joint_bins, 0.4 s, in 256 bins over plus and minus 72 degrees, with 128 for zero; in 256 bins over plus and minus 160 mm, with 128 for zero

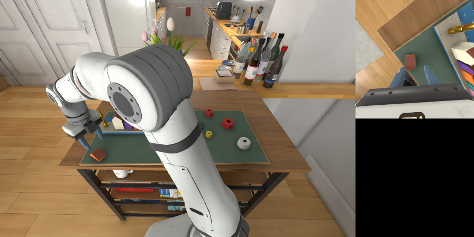R joints -41 21 95 0 64 -5, 455 348 94, 0 0 -100, 73 -68 1, 51. Torso joints 455. Base. Head -15 42. Camera 4 128 553, 72 -19 -67, -26 -97 0

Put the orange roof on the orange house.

126 128 132 128 123 134 117 128 128 128 128 128 128
